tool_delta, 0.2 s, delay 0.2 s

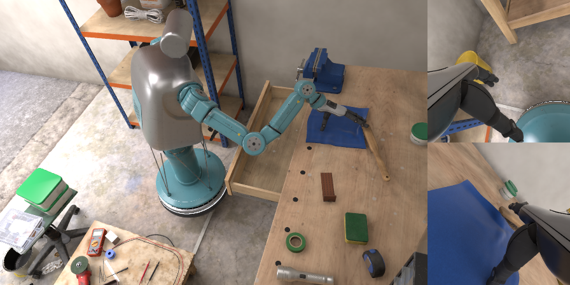R 322 1061 902, 14 98 -17, 91 -19 -37, 96, tips -5 -11 120, 27 144 97, 4 155 101. L -209 1423 1231, -26 96 -11, -88 -29 -38, 96, tips 15 12 123, 21 -106 124, 4 -106 125. Camera 1960, -13 76 64, 98 17 0

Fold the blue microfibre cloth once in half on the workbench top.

R502492505499501500500t510499502i500500500m500500500 L500500501
